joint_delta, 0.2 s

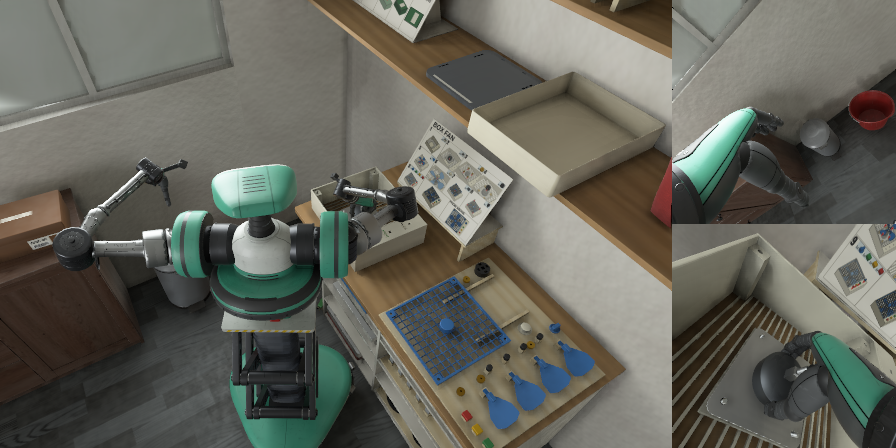R joints 85 48 -109 92 47 -80 121, 530 -308 824, 1 1 -100, 46 -89 -1, 71, tips 15 4 125, 23 90 125, 6 91 125, -10 43 56, -22 42 51. L joints 65 113 -49 136 77 -69 58, 366 404 1095, 0 0 -100, -91 -42 0, 96, tips 15 12 123, 21 -106 124, 4 -106 125, -13 -107 122, -28 -104 102. Torso joints 290. Base. Camera -839 -221 2271, 67 1 -74, 1 -100 -1

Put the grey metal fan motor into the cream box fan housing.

R497500500500498501502485t502537494i498482499m500481497r500500500l501500500 L501503498501501502499500 B500500500
